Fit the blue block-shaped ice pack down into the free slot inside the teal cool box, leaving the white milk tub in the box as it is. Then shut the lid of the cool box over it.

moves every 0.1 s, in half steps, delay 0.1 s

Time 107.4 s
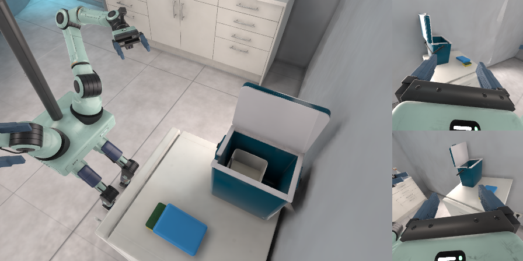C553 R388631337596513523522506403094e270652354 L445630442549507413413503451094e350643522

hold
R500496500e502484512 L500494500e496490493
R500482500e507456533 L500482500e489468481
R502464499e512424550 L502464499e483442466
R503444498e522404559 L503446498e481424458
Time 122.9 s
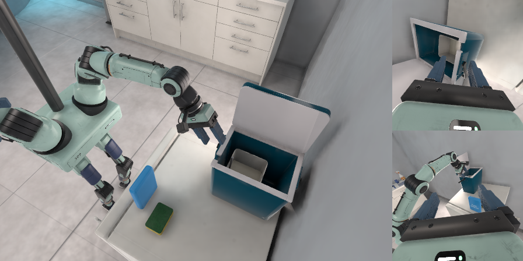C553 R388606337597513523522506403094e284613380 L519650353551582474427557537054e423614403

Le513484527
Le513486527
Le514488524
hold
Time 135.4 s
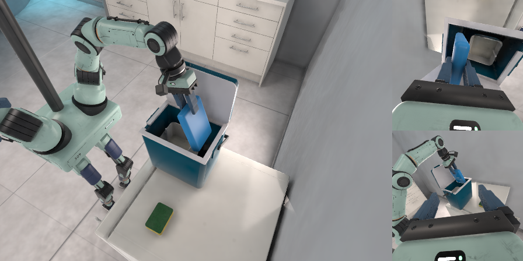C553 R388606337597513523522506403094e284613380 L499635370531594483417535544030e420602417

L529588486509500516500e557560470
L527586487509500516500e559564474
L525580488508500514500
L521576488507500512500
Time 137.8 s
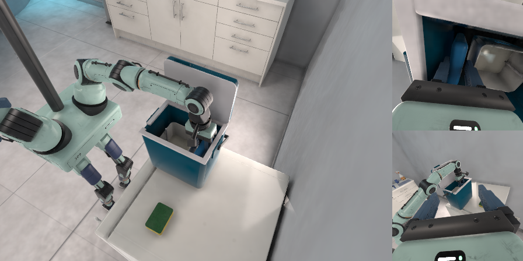C553 R388606337597513523522506403094e284613380 L510678365509600495412510547038e442630407

L496476500496500493500
L492448502491500484500
L482418505487500477500
L473406508484500472500
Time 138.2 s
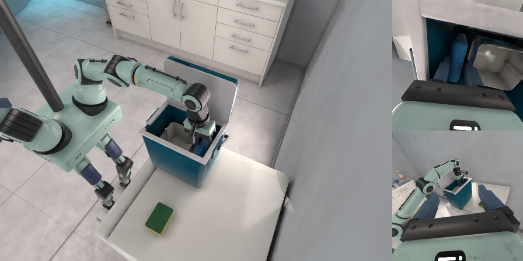C553 R388606337596513523522506403094e284613380 L509673365514599493413515547038e439625407

L452404516484500468500
L431404520483500466517e362372552
L411412529483500466500e351380570
L397422537483500470500e356398586
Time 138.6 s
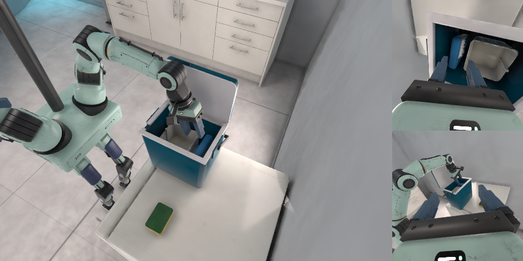C553 R388606337596513523522506403094e284613380 L501657368532593483418536544055e420604413

L389444544487500477500
L383464545492500486500
L383488545496500493500
L382502548
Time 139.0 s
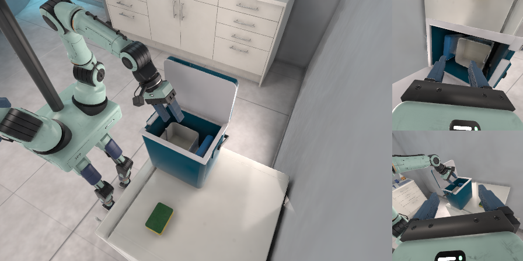C553 R388606337596513523522506403094e284613380 L482647375544587476424550541055e397589428

L384510547
L389514547
L419526532503498501500
L457544517
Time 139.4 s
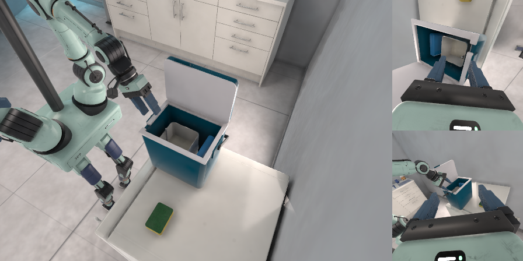C553 R388606337596513523522506403094e284613380 L463649382544586475424551541055e382585442

L492556502
L509558495
L514550492
L514544492
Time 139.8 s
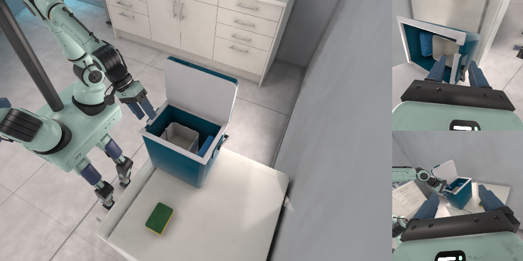C553 R388606337597513523522506403094e284613380 L461657383544586476424550541055e378585442

L516540491
L516538491
L512528493
L507516496500500500460
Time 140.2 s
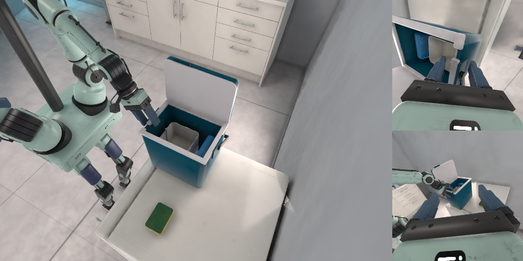C553 R388606337597513523522506403094e284613380 L464664381544587477424550541055e382585438

L502506499500500500460
L502500499499500498463
hold
hold
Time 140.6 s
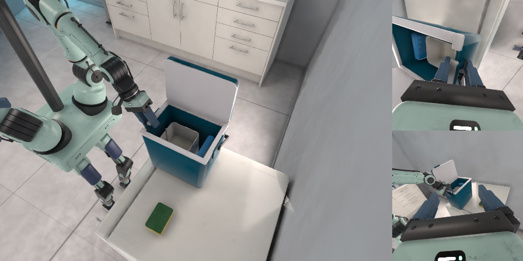C553 R388606337597513523522506403094e284613380 L464666381543587477423548541037e383586436

L508498498
L517496493
L540496482
L569496468
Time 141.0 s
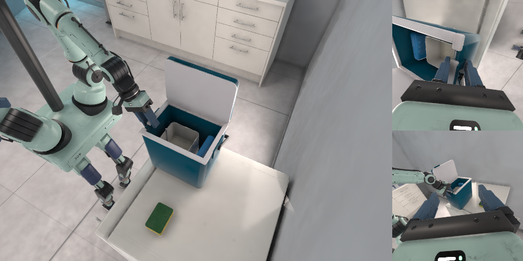C553 R388606337597513523522506403094e284613380 L464666381542588478422547541036e384586436

L592496455
L601496450
L602496452
L601496455
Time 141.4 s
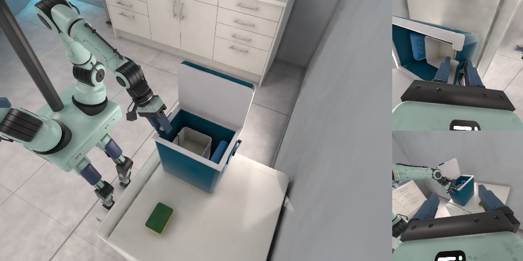C553 R388606337597513523522506403094e284613380 L478665375541589478422546542036e394588429

L603498454
L603498451
L603498451
L601498450
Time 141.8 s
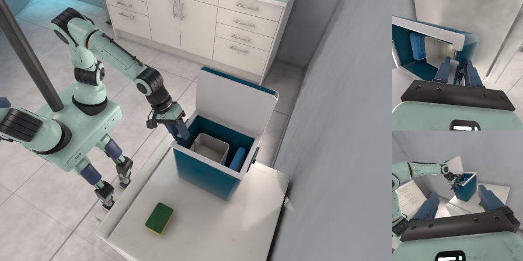C553 R388606337597513523522506403094e284613380 L494665367541589478422546542036e406595419

L601498450
L600498446
L600500446
L594502447
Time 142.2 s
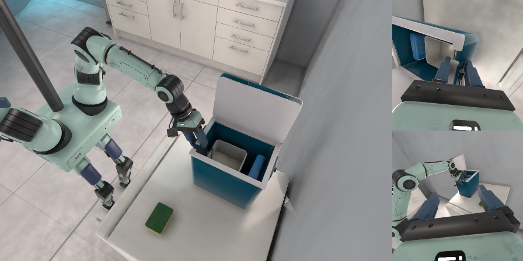C553 R388606337597513523522506403094e284613380 L509665360541589478421546541036e420605411

L579502458
L560504468
L539506480
L524506486495502491519
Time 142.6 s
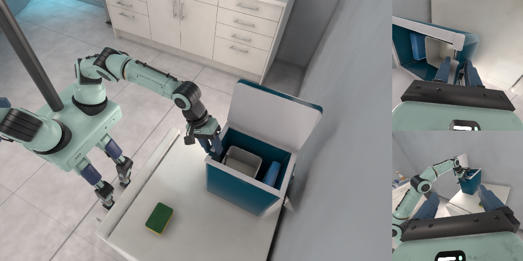C553 R388606337597513523522506403094e284613380 L520665354541589478422546541036e433619407

hold
hold
hold
hold
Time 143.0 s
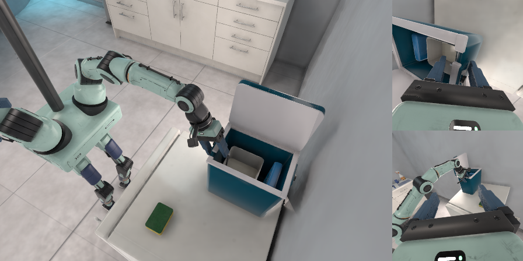C553 R388606337596513523522506403094e284613380 L523667353543587477423549541055e435621407

hold
hold
hold
L490472506
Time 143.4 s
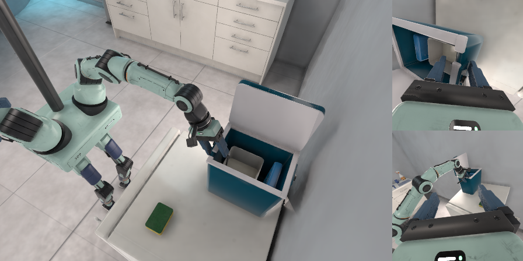C553 R388606337597513523522506403094e284613380 L523666353544587476424550541055e434620407

L478444510
L471418514499500498500
L474410515496500493500
L493394516490498478500
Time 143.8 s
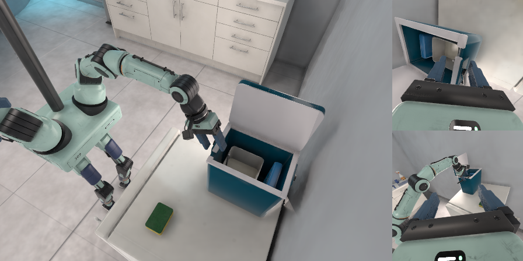C553 R388606337597513523522506403094e284613380 L520657354544586476424551541055e431616408

L512372514481500462460
L526354513474500450460
L532344516470500446460
L535340517469500444486
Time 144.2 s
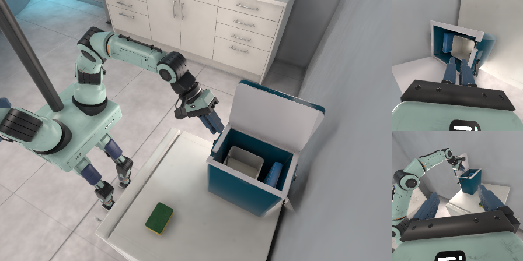C553 R388606337596513523522506403094e284613380 L521636356561572467437570534015e423606413

L538340522469500444500
L545354543472500447500
L555376570475500452500
L568412597482500464500
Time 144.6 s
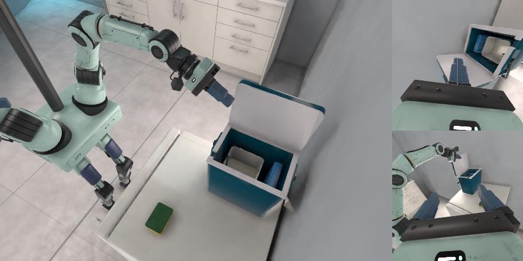C553 R388606337596513523522506403094e284613380 L528610361580543457463591520000e417597422

L577444613487500477500
L580470618492500486500
L580484618495500491500
L572504611496500493500
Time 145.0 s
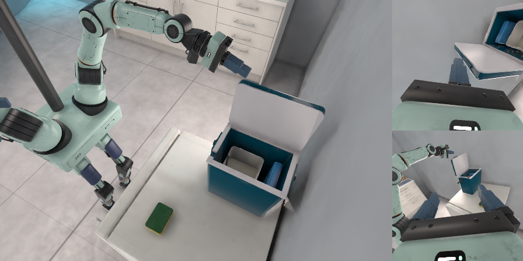C553 R388606337596513523522506403094e284613380 L540600380585528455476596513000e422595435

L562528598497500495500
L541562564497500495500
L519586526
L497588486500500500500
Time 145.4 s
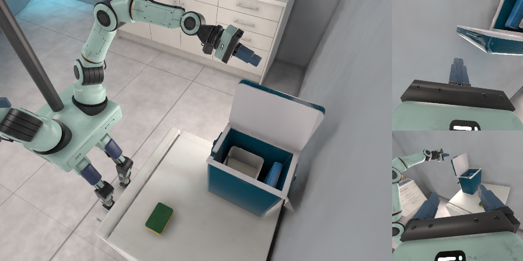C553 R388606337597513523522506403094e284613380 L550606395586524454479597512000e430597447

L483572461
L469546441503500505500
L460526429505500509500
L451506417508500514500
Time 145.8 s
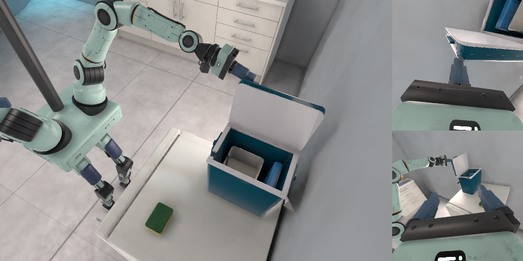C553 R388606337596513523522506403094e284613380 L547617389585525454478597512000e430597448

L445498402510500517500
L440500389512500521500
L439510383513500523500
L437528384514500524500
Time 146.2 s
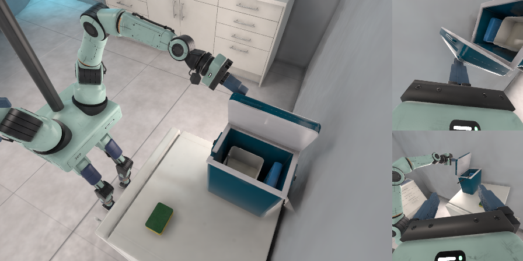C553 R388606337597513523522506403094e284613380 L539618373582536456468593518000e423596432

L440546389514500524500
L445560398514500524500
L453570409511500524500
L463572427509500520500
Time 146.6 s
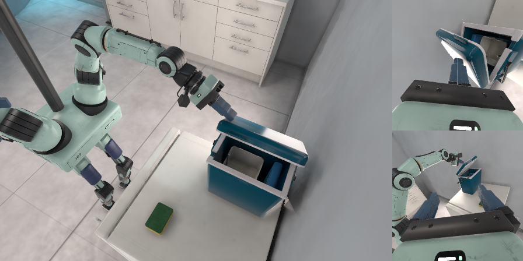C553 R388606337597513523522506403094e284613380 L529626355576551459455586525000e419602416

L470572443507500517500
L476564458508500514500
L482558469507500512500
L487548477506500510500
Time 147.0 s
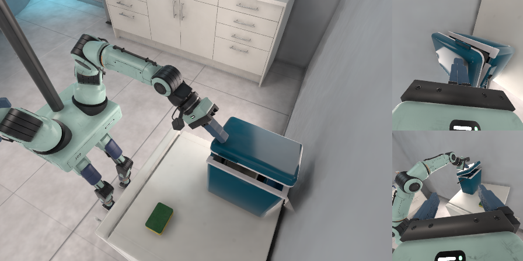C553 R388606337597513523522506403094e284613380 L524637345570560462447580529000e419608407

L491544484505500509500
L493540488504500507500
L493536492503500505500
L493534492503500505500
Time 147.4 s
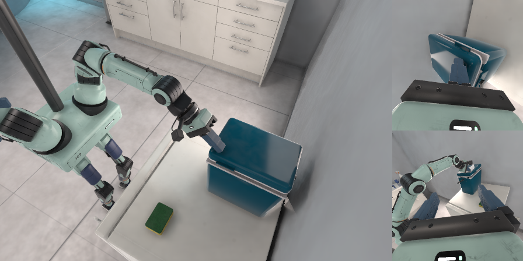C553 R388606337597513523522506403094e284613380 L523645342567565464443576531000e420611404

L494530494
L495520496502500503500
L498512497
hold
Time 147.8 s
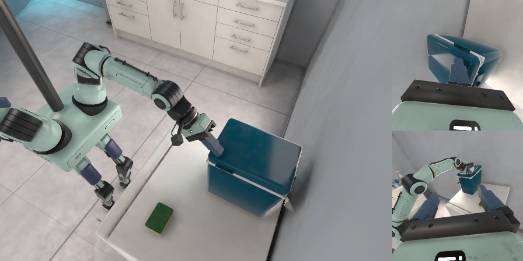C553 R388606337597513523522506403094e284613380 L522648342567566465442575531000e420612403

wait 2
L498484497
L495458498
L479430507
L460414523
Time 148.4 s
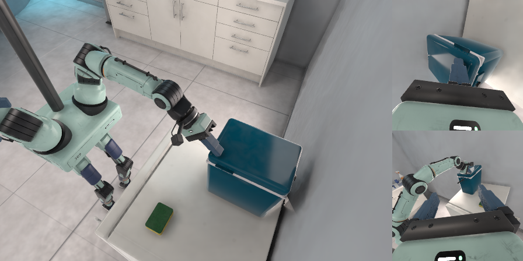C553 R388606337596513523522506403094e284613380 L522646341566567465441575532000e421613403

L431414537
L410422548500500500540e407424543
L395428554500500500540e394422553
L398434555500500500540e398432555
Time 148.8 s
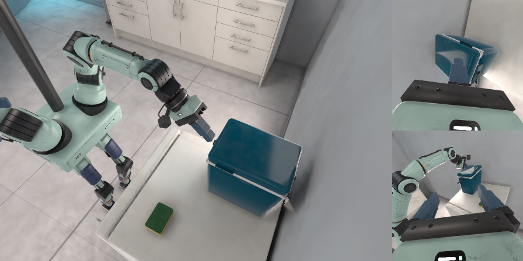C553 R388606337596513523522506403094e284613380 L512632346566566465442575532009e412604408

L427454541501500502540
L463476523501500502540
L492496507501500502515
hold
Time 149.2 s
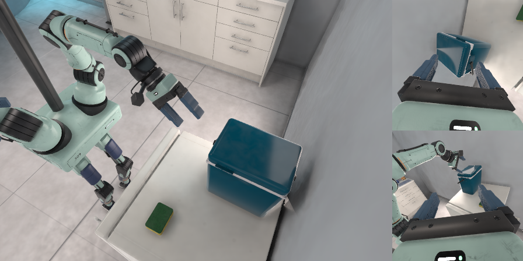C553 R388606337597513523522506403094e284613380 L498623353566566464442575532089e399595416

L500500500
hold
hold
hold
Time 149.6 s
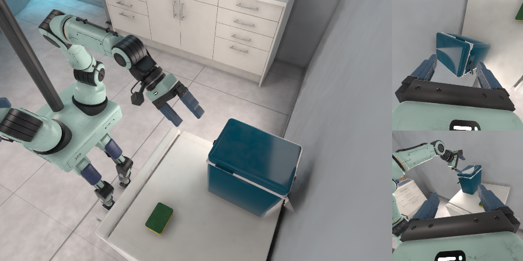C553 R388606337597513523522506403094e284613380 L498623353565567464441575532094e399595416

hold
hold
hold
hold
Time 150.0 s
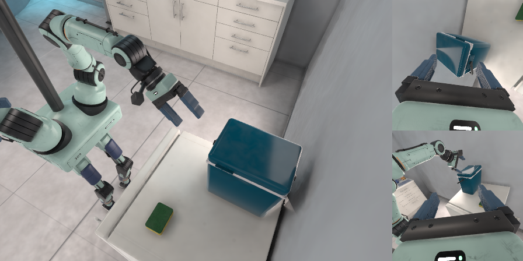C553 R388606337597513523522506403094e284613380 L498623353565567464441575532094e399594416

hold
hold
hold
hold
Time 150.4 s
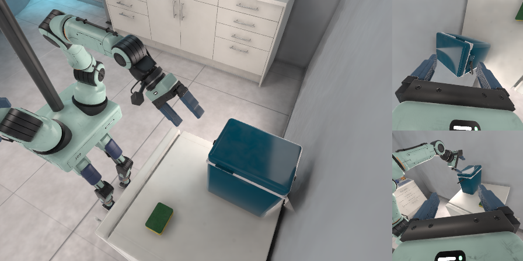C553 R388606337597513523522506403094e284613380 L498623353565567464441575532094e399594416

done
